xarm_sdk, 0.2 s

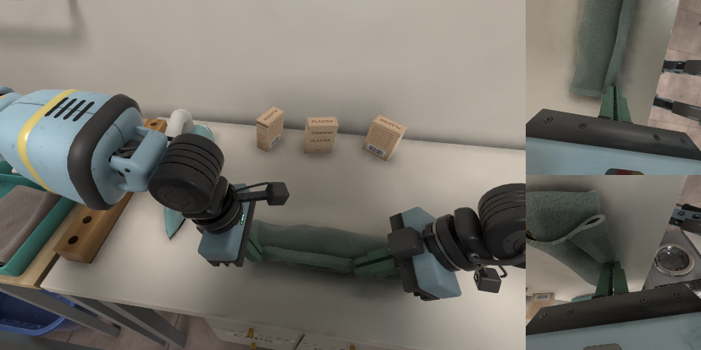R 387 -128 865, 1 56 -83, -100 0 -1, 5. L 386 55 864, 2 -34 -94, -100 0 -2, 3. Base. Head 9 49. Camera 201 12 1280, 65 10 -75, 15 -99 0
right.set_servo_cartesian([387.0, -127.9, 864.7, -179.2, 34.3, -89.7])
right.set_gripper_position(35)
left.set_servo_cartesian([386.0, 55.2, 863.9, -178.9, -20.0, -90.6])
left.set_gripper_position(23)
base.move(0.0, 0.0, 0.0)
head.move(8.7, 48.6)

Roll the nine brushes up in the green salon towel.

right.set_servo_cartesian([383.8, -127.3, 861.9, -178.0, 34.4, -89.0])
right.set_gripper_position(50)
left.set_servo_cartesian([383.4, 55.4, 861.3, -176.5, -20.1, -90.9])
left.set_gripper_position(5)
base.move(0.0, 0.1, 0.0)
head.move(8.9, 48.6)
